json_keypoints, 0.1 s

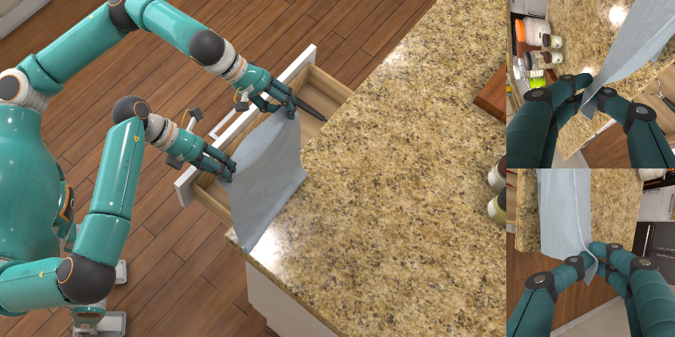R 555 -56 498, 68 -23 -69, 60 -36 71, 0, tips 0 -5 146, 12 6 147, -12 6 148. L 699 92 476, 69 -30 -66, -65 16 -75, 0, tips 0 5 147, 12 -6 148, -12 -4 148. Camera 581 -570 1591, 3 43 -90, 100 -8 -1
{"right": {"points": [473.0, -28.1, 581.4, 548.8, -52.6, 491.0, 560.9, -59.7, 505.3], "thumb": [0.0, -4.5, 146.5], "index": [11.5, 6.3, 147.3], "middle": [-11.5, 6.0, 148.0]}, "left": {"points": [616.2, 127.5, 555.0, 692.8, 93.6, 468.4, 705.7, 90.5, 483.4], "thumb": [0.0, 5.0, 146.8], "index": [11.5, -5.9, 147.5], "middle": [-11.5, -4.4, 148.0]}}

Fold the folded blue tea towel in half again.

{"right": {"points": [477.1, -35.0, 611.9, 553.4, -57.6, 521.6, 565.9, -64.4, 536.1], "thumb": [0.0, 8.7, 139.7], "index": [11.5, -4.4, 142.4], "middle": [-11.5, -6.0, 142.8]}, "left": {"points": [620.4, 121.1, 585.7, 697.7, 89.0, 499.3, 710.5, 85.5, 514.3], "thumb": [0.0, -20.8, 131.4], "index": [11.5, 14.0, 136.8], "middle": [-11.5, 16.9, 136.7]}}
